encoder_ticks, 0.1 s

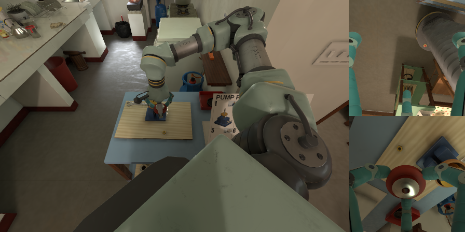R joints 102 54 -114 119 -117 88 -109, 426 -267 187, 0 0 -100, 84 -54 0, 53, tips 0 -36 138, 28 16 135, -30 17 136. L joints 126 46 -101 109 -102 120 -68, 420 231 429, 0 0 -100, 0 -100 0, 142, tips 0 82 147, 71 -41 147, -71 -41 147. Torso joints 498. Base. Head -41 53. Camera 81 -50 666, 45 -40 -80, -66 -75 0
3207,2657,755,3403,718,3052,807,53,0,-36,138,28,16,135,-30,17,136,3482,2577,902,3292,883,3408,1271,142,0,82,147,71,-41,147,-71,-41,147,498,0,0,2048,1579,2647

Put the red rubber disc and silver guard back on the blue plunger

3219,2611,748,3229,783,3052,667,38,0,-31,137,23,14,133,-25,13,134,3481,2577,902,3292,883,3407,1272,142,0,82,147,71,-41,147,-71,-41,147,499,0,0,2048,1579,2647
